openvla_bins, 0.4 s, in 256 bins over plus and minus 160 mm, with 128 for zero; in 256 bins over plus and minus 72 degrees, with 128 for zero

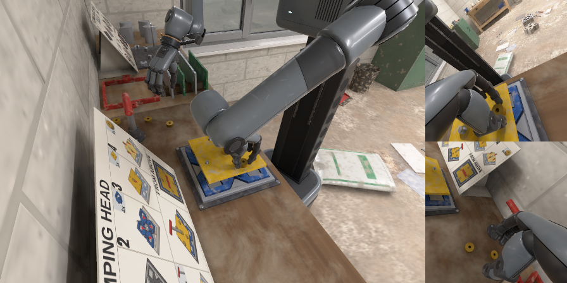R -162 -188 824, -2 75 67, -55 55 -63, 45, tips 17 16 124, 26 78 125, 6 78 125, -15 78 121. L 85 53 642, -3 75 67, -79 39 -47, 9, tips 17 -28 123, 25 -62 124, 6 -45 64, -13 -42 57. Camera 1324, 2 -75 -66

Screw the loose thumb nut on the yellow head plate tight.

128 128 128 128 128 128 122 128 128 128 128 128 128 128 128 128 128 128 128 131 128 128 125 187 180 0 128 128 128 128 128 128 128 128 128 128 128 128
